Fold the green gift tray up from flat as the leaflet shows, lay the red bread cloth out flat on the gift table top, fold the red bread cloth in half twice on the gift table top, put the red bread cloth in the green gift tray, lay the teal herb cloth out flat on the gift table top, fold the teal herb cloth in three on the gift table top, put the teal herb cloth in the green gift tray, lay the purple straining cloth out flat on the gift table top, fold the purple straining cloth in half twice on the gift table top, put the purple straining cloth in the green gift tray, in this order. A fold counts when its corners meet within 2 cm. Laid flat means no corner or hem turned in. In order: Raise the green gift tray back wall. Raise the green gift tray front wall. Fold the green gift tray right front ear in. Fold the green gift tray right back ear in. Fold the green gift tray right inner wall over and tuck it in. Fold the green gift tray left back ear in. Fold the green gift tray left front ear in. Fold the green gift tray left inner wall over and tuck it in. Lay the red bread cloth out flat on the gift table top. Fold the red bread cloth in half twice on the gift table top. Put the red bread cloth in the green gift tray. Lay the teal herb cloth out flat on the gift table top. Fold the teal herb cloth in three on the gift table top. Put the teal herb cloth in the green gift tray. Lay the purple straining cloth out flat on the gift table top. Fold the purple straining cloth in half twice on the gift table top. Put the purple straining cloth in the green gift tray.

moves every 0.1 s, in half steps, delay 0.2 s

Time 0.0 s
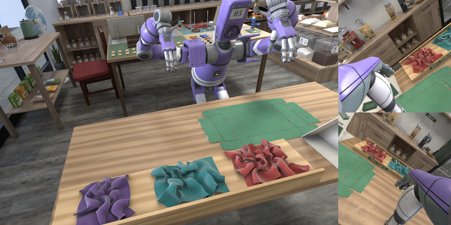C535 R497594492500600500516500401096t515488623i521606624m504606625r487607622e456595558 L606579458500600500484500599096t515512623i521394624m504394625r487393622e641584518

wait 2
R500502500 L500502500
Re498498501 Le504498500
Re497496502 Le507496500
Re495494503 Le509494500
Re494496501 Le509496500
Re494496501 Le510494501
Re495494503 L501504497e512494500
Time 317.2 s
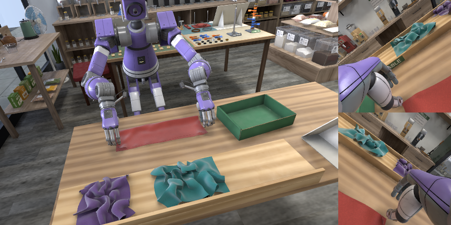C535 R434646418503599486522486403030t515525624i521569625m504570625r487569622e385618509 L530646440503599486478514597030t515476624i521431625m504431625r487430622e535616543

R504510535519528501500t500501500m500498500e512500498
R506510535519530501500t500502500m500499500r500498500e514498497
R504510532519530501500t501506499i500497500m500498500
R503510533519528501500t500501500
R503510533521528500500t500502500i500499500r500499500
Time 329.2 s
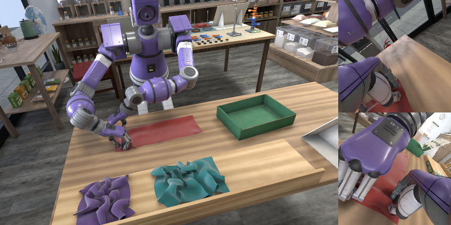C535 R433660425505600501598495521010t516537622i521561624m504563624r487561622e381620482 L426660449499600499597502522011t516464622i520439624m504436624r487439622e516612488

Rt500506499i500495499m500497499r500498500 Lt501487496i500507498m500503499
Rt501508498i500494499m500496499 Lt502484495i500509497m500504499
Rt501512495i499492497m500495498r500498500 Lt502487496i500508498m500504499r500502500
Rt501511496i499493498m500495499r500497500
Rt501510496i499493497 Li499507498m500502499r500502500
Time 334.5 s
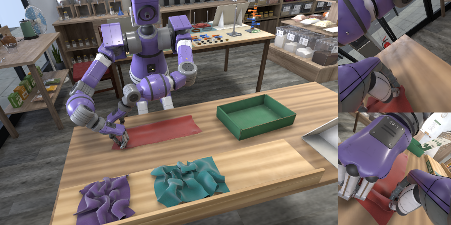C535 R433659425503600501598497521000t517542623i522555625m505554625r487550622e380619482 L426659449503600501597497522000t516456622i521442625m504443624r487447622e514606485

Rt498491502i499505500 Lt499511503m500497501
Rt499492501m499504500 Lt500510502i500497501
Ri500503500m500503500r500502500 Lt500508501i500497500m500497500r500497500
Rt500494500i500506500m500506500r500506500 Lt500508500i500494500m500494500r500494500
Lt500504500
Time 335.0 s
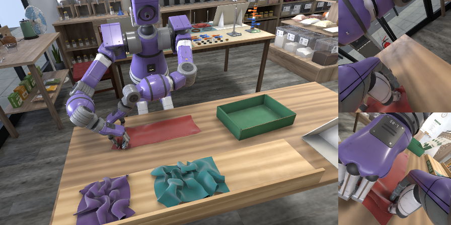C535 R433659425503600501598497521011t515534624i521560625m504560625r487561622e380619482 L426659449503600501597497522010t515466624i521441625m504440625r487440622e514606485

hold
hold
hold
Rt500497500i500502500m500502500r500502500 Lt500502500i500498500m500498500r500498500
Rt500494500i500506500m500506500r500505500 Lt500506500i500494500m500494500r500494500
hold
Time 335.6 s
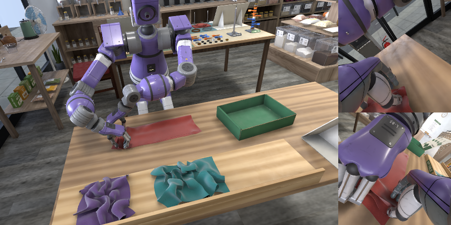C535 R433659425503600501598497521022t515528624i521566625m504566625r487567622e380619482 L426659449503600501597497522022t515472624i521435625m504434625r487434622e514606485

hold
Ri500501500
hold
R500498500 L500498500
R500488500 L500488500
R500476500 L500476500
R500468500 L500470500
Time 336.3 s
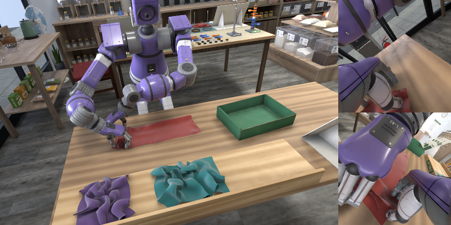C535 R433659425503600501598497521034t515523624i521571625m504571625r487571622e380619482 L426659449503600501597497522034t514478624i521429625m504428625r487428622e514606485

R500470500 L500472500
R500482500 L499482498
hold
L500500500
hold
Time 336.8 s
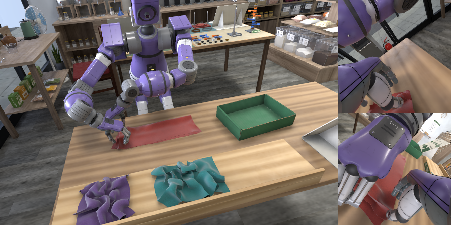C535 R433653425503600500598497521034t515523624i521571625m504571625r487571622e380617481 L426653449503600500597497522034t515478624i521429625m504428625r487428622e515603484

R500500500501500497500 L501500502501500497500
R501502502503500489500 L510502506503500489500
R501504502503500482500 L519502512503500482500
R502506503504500479500 L525502516504500479500
R502506503506500478500 L525502516506500478500
R502510503503500485500 L517508509504500484500
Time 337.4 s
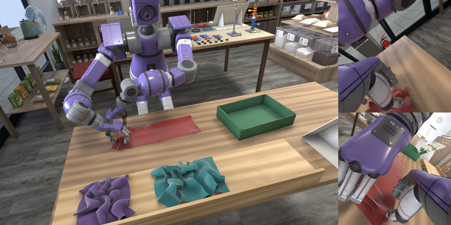C535 R433653425510599502597490521034t515523624i521571625m504571625r487571622e380618482 L428653450510599502597490522034t515478624i521429625m504428625r487428622e514601484

R498516501500500493500 L504516502502500492500
R498518501501500497500 L500520500e493500500
R500520500501500497500 L498518501501500497500
R500520500501500497500 L498516501501500497500
R499518498501500497500 L497516499501500497500
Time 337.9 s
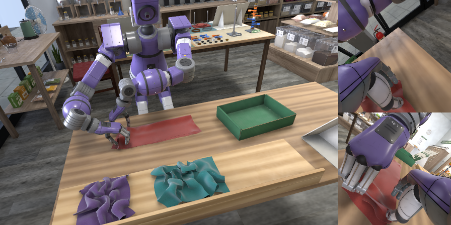C535 R434656426522597505595478521034t515523624i521571625m504571625r487571622e380621484 L432656452522597505595478522034t515478624i521429625m504428625r487428622e512599483

R496510498 L495510499
R494506497 L487504498
R492504498 L485502497
R492504498t500497501 L482500497
R491502496t499496501 L485500497
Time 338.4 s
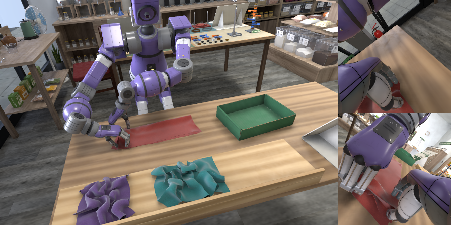C535 R433659426524597505595476521032t515524624i521571625m504571625r487571622e381622484 L431659452523597505595476522034t515478624i521429625m504429625r487428622e509600484

R491502496t499495501 L485502497
R491502496t499494501 L485502497m501499500
R492504498t499494501 L485500497
R490504499t499493501 L483500498
R490502499 L485498497
